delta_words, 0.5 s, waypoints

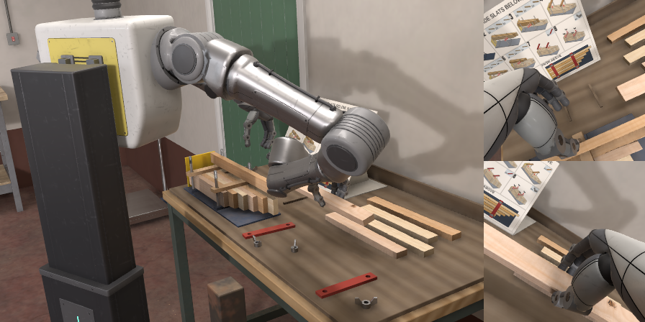R 192 591 1445, 16 96 23, 84 -26 49, 30, tips 15 26 134, 24 73 135, 6 73 135, -11 72 132. L 13 509 1737, -16 95 -26, -82 -28 -50, 56, tips 13 -15 134, 25 -86 135, 7 -87 135, -11 -87 131. Base. Camera 716, -2 31 95, 100 8 0

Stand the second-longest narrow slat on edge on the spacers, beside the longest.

R left 69 up 66 away 129 tipaway 15 ccw 5 tipright 22 close 14t502533488i499481494m500491497r500493498 L right 73 up 43 near 40 tipnear 8 ccw 5 tipleft 15 open 1t500500500i500500500r500500500 B500500500
